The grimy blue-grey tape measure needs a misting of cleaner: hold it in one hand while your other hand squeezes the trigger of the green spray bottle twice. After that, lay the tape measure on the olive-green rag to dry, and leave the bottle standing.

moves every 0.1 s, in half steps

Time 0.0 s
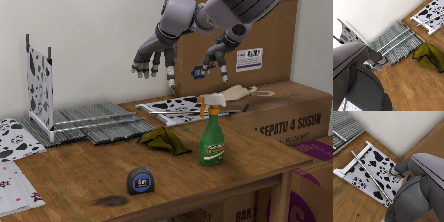C520 R543608660500600500448500585096t515488623i526605624m505606625r484606622l460602603e619511620 L496585564500600500551500414096t515512623i526395624m505394625r484394622l460398603e537517468

hold
R501508506499504508500 L498506496t500497501i500503501m500504500r500504500l501503501
R500522514498512520500 L495518491500502500500t500493501i499507501m500507500r501507500l501505503
R504532518497518528500 L492526485500504500500t500490501i499510501m500510500r501510500l501507503
R508532519498520532500 L490530483500504500500t500494500i500504500m500505500r500505500l501505503
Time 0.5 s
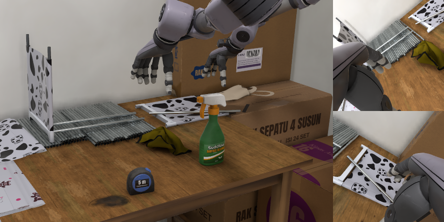C520 R542612662488599499455496589096t515488623i526605624m505606625r484606622l460602603e623517619 L495588562500600500550500413088t515505624i525403626m505401625r485401622l461403606e538518467

R511526523500520534500 L488534483500504500500t500496500i500503500m500505500r500504500l500501500
R517526524500518532500 L490534483500504500500t500491501i500504500l500500501
R521524524502518532500e520526498 L488536479500504500500t500499500i500501500m500501500l500501501
R528524519502518532500 L485540475500506500500i500500499m500501500r500501500
R530518517501516528500 L485536477500506500500i500499500
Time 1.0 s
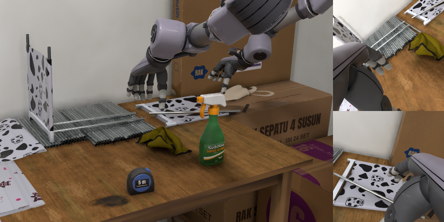C520 R547619669456590503476484596096t515488623i526605624m505606625r484606622l460602603e628523619 L491599555500600500546500411079t515500624i525406625m505406625r485405622l462407607e541522468

R530514513501514524500 L488532481500504500500
R527512509500512522500 L490530481500504502500
R531512509500512522500 L488528483500504502500
R529506505502510520500 L488526485500504500500
R516498502504506516500 L488528485
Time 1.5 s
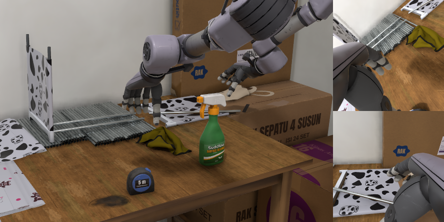C520 R554622672441580507487482597096t515488623i526605624m505606625r484606622l460602603e627525616 L488606551499600500542501409080t515501624i525405626m505406625r485405622l462407607e542525469

R506498501503504510500 L492520487500502500500
L497508494
R502498500500502500500
R500498500
hold
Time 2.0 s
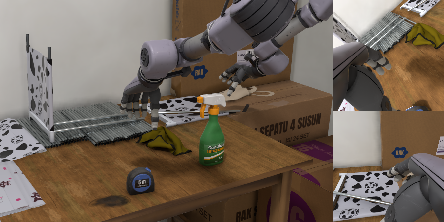C520 R554621672438578509490480598096t515488623i526605624m505606625r484606622l460602603e627525615 L487609550499600500541501409080t515501624i525405626m505406625r485405622l462407607e543526470

hold
R504502504 L500504500t500499500i500499500l500498499
R520514516492500505500 L496522496500502500500t500496500i500503500m500504500r500504500l500501501
R535526526485500510500 L493540495500504500500t500495500m500505500r500505500l501504502
R543526527485500512500 L495544494500506500500t500495500i500504500m500505500r500505500l502507502
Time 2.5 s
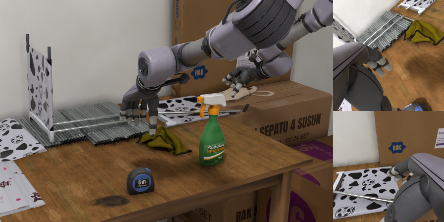C520 R559625676434575504491487599096t515488623i526605624m505606625r484606622l460602603e631530615 L486615549500600501540501408072t515497624i525408626m505410625r485410622l463409608e544529472

R545520523489498511500 L495538494500506500500t500496500i500504500m500504500r500504500l501504501
R544516517491496511500 L493534493498504500500i500504500l500502501
R550508513494494517500e576562476 L495538492498504500500t500499500i500499500m500501500
R567498507498490522500 L493552493500508500500t500493500i500502500m500502500
R574478498507484531500 L492562497500508500500t500499500m500501500
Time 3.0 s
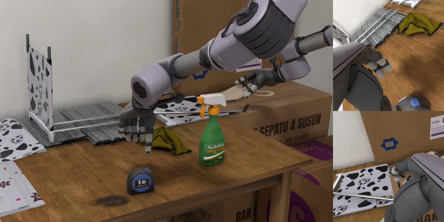C520 R574627679424565495486491599096t515488623i526605624m505606625r484606622l460602603e649545608 L484627547500600500534500406063t515491624i524412626m505414625r486413622l463413610e546536480

R578474473513486531500 L493564495500506500500t500501500m500499500
R565466455515492530500 L495558492500506500500m500499500l500499500
R552464440516498532500 L495550494
R541460437514506533500 L498544498
R530460442507514529500 L502538498l500499499
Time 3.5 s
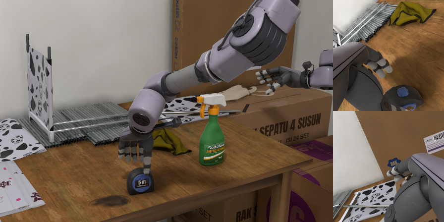C520 R587618668410544500487475596096t515488623i526605624m505606625r484606622l460602603e674558592 L484641546500600501531500405065t515493624i524413626m505413625r486413622l463413610e546543493

R518460446503518528500 L498532498
R512460458499520526500 L496526500l500498499
R509466473496518523500 L496520502
R503484488497510512500
L500502500
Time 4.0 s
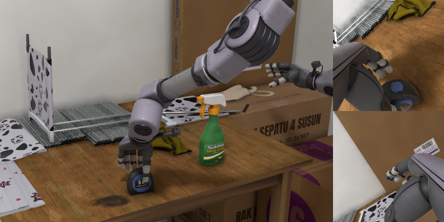C520 R591608658405526514507475596096t515488623i526605624m505606625r484606622l460602603e681559580 L483647546500600500531500405065t515493624i524413626m505413625r486413622l464415610e545544500

R500500500
hold
R500500500
Lt500497500i500502500m500503500r500503500l500499499
Lt500494500i500505500m500506500r501506500l501503499
Lt500491500i499508500m500509500r501509500l501505499
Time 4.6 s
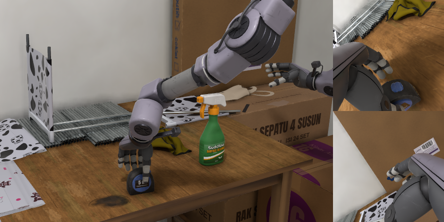C520 R591608658404526514507475597096t515488623i526605624m505606625r484606622l460602603e681559580 L484647546500600500531500405057t515489624i524417626m505418625r486417622l465418610e545544500

Lt500489500i499510500m500510500r501510500l501507499
Lt500494500i499511500m500511500r501511500l502507499
Lt500504500i499511500m500511500r501511500l502509500
Li499510500m500511500r501511500l502510500
Li499510500m500511500r501510500l502510500
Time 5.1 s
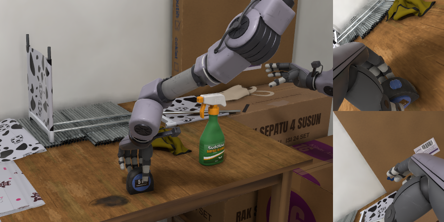C520 R591608658404526514507475597096t515488623i526605624m505606625r484606622l460602603e681559580 L484647546500600500531500405039t515487625i522432626m505433625r487433622l467430609e545544500

Lm500505500r500505500l501505500
Lt500495499i500503499m500501499r500504500l501505500
Lt501482498i499507497m500503498l501504500
Lt502469493i499514494m500506497r500504500l501506500
Lt503460487i498520492m500510496
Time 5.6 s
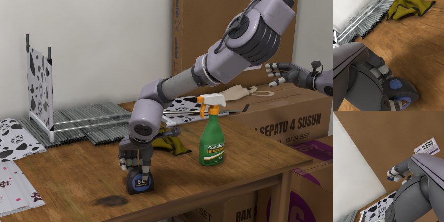C520 R591608658404526514507475597096t515488623i526605624m505606625r484606622l460602603e681559580 L484647546500600500531500405026t515481624i522439625m505439624r488440622l469440610e545544500

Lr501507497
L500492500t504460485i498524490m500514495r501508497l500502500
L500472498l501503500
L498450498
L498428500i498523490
